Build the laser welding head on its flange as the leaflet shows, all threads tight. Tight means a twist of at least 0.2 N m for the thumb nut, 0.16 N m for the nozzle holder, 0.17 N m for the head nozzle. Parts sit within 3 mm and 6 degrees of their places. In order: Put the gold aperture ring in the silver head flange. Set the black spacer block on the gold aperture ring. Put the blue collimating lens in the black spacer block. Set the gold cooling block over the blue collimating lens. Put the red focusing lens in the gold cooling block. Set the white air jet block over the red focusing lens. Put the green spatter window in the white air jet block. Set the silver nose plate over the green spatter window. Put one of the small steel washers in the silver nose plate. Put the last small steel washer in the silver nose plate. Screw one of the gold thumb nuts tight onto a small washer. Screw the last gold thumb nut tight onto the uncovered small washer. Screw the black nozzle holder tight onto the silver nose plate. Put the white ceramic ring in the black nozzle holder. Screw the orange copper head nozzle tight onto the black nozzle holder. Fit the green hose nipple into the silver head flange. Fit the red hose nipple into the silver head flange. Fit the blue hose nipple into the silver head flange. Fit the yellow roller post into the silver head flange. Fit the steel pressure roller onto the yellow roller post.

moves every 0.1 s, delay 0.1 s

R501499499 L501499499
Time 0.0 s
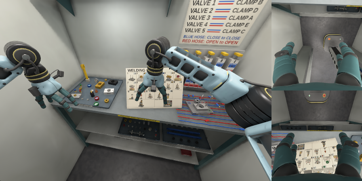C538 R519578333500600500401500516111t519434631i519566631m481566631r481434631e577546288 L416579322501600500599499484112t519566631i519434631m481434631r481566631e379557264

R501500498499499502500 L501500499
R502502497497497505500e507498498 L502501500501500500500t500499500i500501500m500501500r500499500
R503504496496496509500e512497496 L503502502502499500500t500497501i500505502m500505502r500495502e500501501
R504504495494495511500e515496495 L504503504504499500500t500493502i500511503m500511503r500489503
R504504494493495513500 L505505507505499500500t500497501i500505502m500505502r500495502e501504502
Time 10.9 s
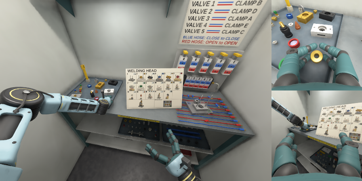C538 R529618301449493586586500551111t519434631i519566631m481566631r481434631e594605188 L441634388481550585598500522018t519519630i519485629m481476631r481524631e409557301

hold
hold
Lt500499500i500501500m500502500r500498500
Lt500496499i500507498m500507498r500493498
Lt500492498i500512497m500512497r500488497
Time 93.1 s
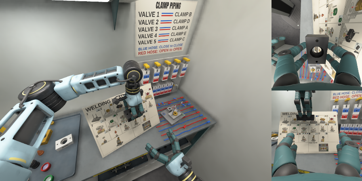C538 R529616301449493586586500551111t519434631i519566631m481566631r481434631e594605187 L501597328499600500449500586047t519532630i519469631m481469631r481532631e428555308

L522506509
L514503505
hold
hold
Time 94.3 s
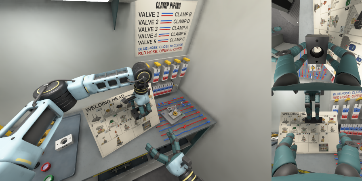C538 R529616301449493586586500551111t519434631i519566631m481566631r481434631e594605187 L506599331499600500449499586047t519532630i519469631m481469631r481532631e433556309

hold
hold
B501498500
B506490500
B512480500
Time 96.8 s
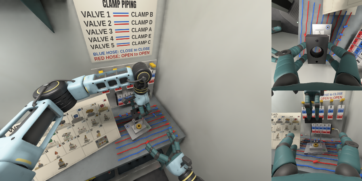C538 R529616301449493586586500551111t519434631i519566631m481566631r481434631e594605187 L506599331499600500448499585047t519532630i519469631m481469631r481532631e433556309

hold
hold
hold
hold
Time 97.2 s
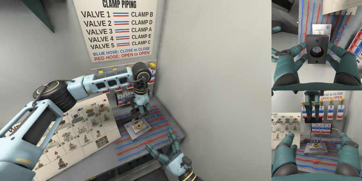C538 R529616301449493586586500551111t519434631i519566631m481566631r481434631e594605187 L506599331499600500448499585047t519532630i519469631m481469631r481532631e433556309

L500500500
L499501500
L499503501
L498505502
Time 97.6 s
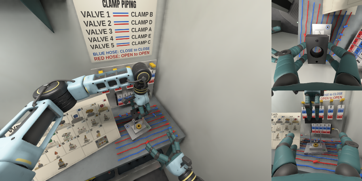C538 R529616301449493586586500551111t519434631i519566631m481566631r481434631e594605187 L506600331499600500448499585047t519532630i519469631m481469631r481532631e433556309

L498507503
L498509505
L499510505
L500511506500499499500
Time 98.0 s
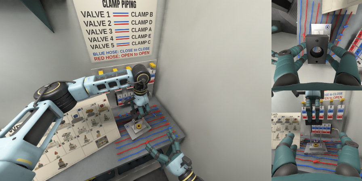C538 R529616301449493586586500551111t519434631i519566631m481566631r481434631e594605187 L506603333499600500448499585047t519532630i519469631m481469631r481532631e433557309

L500511505
L500511505t500474493r500457480
L499510505
L499510504
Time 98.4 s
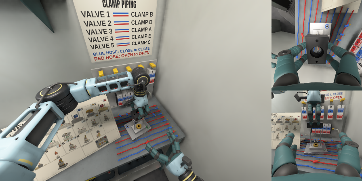C538 R529616301449493586586500551111t519434631i519566631m481566631r481434631e594605187 L506607335500600500447500585047t519532630i519469631m481469631r481532631e434559309

L499509502
L499508500
L499506499
L499505499
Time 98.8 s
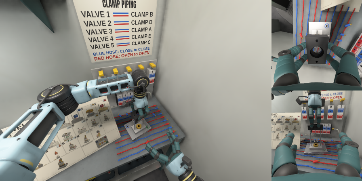C538 R529616301449493586586500551111t519434631i519566631m481566631r481434631e594605187 L506610335500600500447500585047t519532630i519469631m481469631r481532631e434560309

hold
hold
hold
hold
hold
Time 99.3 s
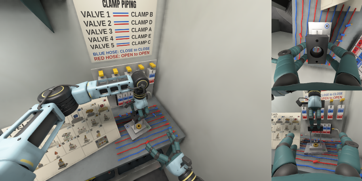C538 R529616301449493586586500551111t519434631i519566631m481566631r481434631e594605187 L506611335500600500447500585047t519532630i519469631m481469631r481532631e433561309

L500499498
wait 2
L500500498
hold
L499502499
L499502499
L499502499
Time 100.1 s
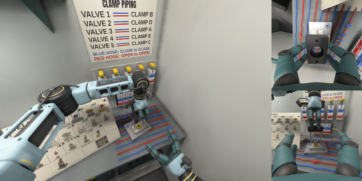C538 R529616301449493586586500551111t519434631i519566631m481566631r481434631e594605187 L506611335500600500447500585047t519532630i519469631m481469631r481532631e433561309

L499502499
hold
L499502499
L500503499
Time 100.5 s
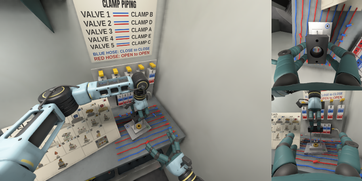C538 R529616301449493586586500551111t519434631i519566631m481566631r481434631e594605187 L506612335500600500447500585047t519532630i519469631m481469631r481532631e433561309

L500504499
L500505499
L499505499
L499506499
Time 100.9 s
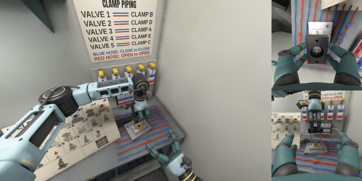C538 R529616301449493586586500551111t519434631i519566631m481566631r481434631e594605187 L506614335500600500447500585047t519532630i519469631m481469631r481532631e434562309

L499506499
L499507499
L499507498
L499507498
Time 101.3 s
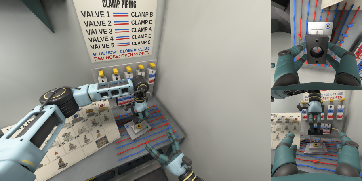C538 R529616301449493586586500551111t519434631i519566631m481566631r481434631e594605187 L506616335500600500447500585047t519532630i519469631m481469631r481532631e433563309

L500506499
L500506499
L500506499
L499506499
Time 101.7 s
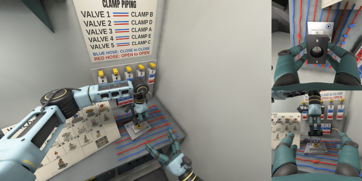C538 R529616301449493586586500551111t519434631i519566631m481566631r481434631e594605187 L506619335500600500447500585047t519532630i519469631m481469631r481532631e434564309

L499506499
L500506499
L500507499
L500507499
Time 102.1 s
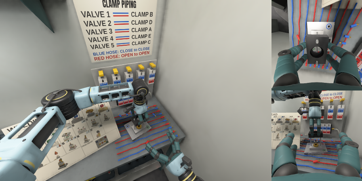C538 R529616301449493586586500551111t519434631i519566631m481566631r481434631e594605187 L506621335500600500447500585047t519532630i519469631m481469631r481532631e434565309

L500507499
L500507499
L500507499
L500507499
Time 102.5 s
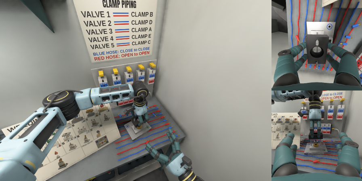C538 R529616301449493586586500551111t519434631i519566631m481566631r481434631e594605187 L506624335500600500447500585047t519532630i519469631m481469631r481532631e434567309

L500507499
L500506499
L500506499
L500507500
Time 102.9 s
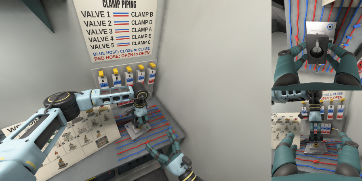C538 R529616301449493586586500551111t519434631i519566631m481566631r481434631e594605187 L506626335500600500447500585047t519532630i519469631m481469631r481532631e434568308

L500507499
L499507499
L499507499
L499507499
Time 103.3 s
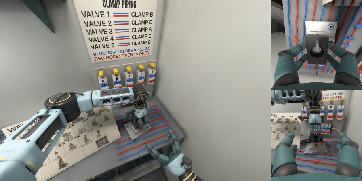C538 R529616301449493586586500551111t519434631i519566631m481566631r481434631e594605187 L506629335500600500447500585047t519532630i519469631m481469631r481532631e434569308

L499507499
L499506499
L500506499
L500506499
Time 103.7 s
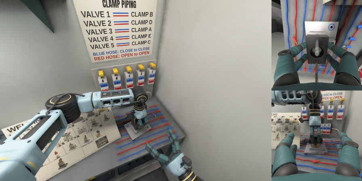C538 R529616301449493586586500551111t519434631i519566631m481566631r481434631e594605187 L506631335500600500447500585047t519532630i519469631m481469631r481532631e434570308

L500506499
L500506499
L500505499
L500505499
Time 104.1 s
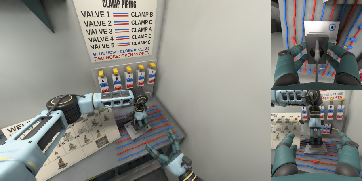C538 R529616301449493586586500551111t519434631i519566631m481566631r481434631e594605187 L506634335500600500447500585047t519532630i519469631m481469631r481532631e434571308

L499504499
L499504499
L499503499
L500503499
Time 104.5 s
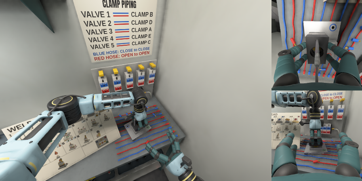C538 R529616301449493586586500551111t519434631i519566631m481566631r481434631e594605187 L506635335500600500447500585047t519532630i519469631m481469631r481532631e434572308

L500503499
L500504499
L500504499
L500504499
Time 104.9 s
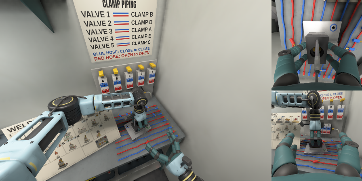C538 R529616301449493586586500551111t519434631i519566631m481566631r481434631e594605187 L506637335500600500447500585047t519532630i519469631m481469631r481532631e435572308

L500504499
L500504499
L500503499
L500503499
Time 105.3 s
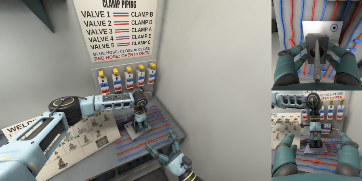C538 R529616301449493586586500551111t519434631i519566631m481566631r481434631e594605187 L506639335500600500447500585047t519532630i519469631m481469631r481532631e435573308

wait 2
Lt500480496i500534487m500534487r500466487
Lt500493499i500512497m500512497r500488497
Lt500501500i500499500m500499500r500501500
Lt500503500i500497500m500497500r500503500
Lt500505500i500495500m500495500r500504500
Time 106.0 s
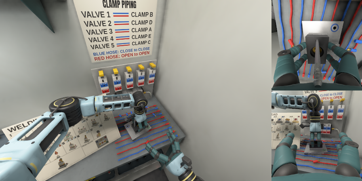C538 R529616301449493586586500551111t519434631i519566631m481566631r481434631e594605188 L506639335500600500447500585052t519534630i519467631m481467631r481534631e435573308

Lt500507500i500492500m500492500r500507500
L499500499
Li500496500m500496500r500504500
Lt500501500
